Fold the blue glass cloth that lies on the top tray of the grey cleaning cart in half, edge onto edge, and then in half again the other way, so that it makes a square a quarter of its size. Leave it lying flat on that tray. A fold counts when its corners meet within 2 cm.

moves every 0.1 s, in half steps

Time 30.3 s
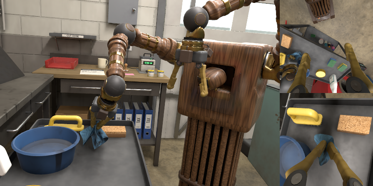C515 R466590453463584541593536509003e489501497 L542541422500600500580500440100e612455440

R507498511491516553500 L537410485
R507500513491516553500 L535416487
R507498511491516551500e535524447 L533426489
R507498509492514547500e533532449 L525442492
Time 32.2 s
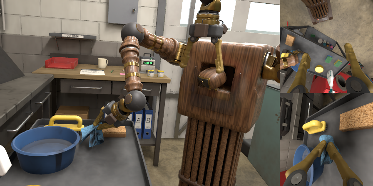C515 R467591454435564542568573494003e498500487 L549524419500600500580499440100e624450441

hold
R506508497
R513518487
R522524474
R532522461
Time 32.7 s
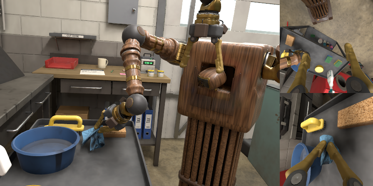C515 R468593452436563543568573494003e499502484 L549524419500600500580499440100e624450441

R541518452498500498500
R549516444498500496500e538562453
R555518443497498494500e538560457
R558520441497498492500e540566457
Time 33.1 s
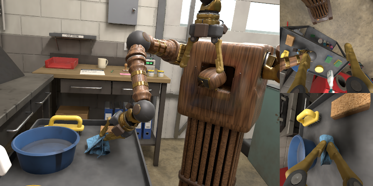C515 R476597442437565542570571494003e504508478 L549524419500600500580499440100e624450441

R559522443495498488500
R557526445495498484500
R555528447496498480500
R555532449494496477500
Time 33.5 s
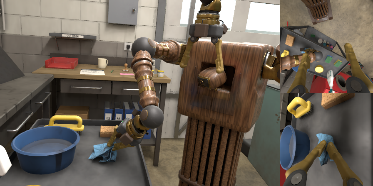C515 R485601433443572540576565493003e509513474 L549524419500600500580499440100e624449441

R550532454494496477500
R546530462492496481500
R532520475493496487500
hold
